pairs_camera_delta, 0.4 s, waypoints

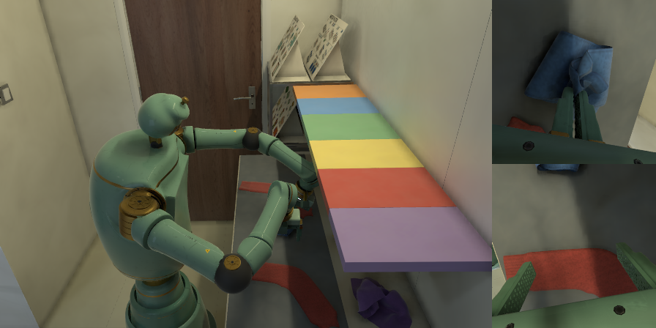R 116 240 1191, 5 72 69, 100 -1 -7, 100. L 160 198 1400, -38 77 52, -89 -45 1, 5. Base. Camera 1767, -3 -87 -49

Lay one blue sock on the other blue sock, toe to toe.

R: position x=+0 y=+0 z=+0 | L: position x=+6 y=+19 z=+8 rotation rx=-2.5 ry=+6.1 rz=-10.7 grip=-5 | base forward=+0 left=+0 turn_left=+0.0
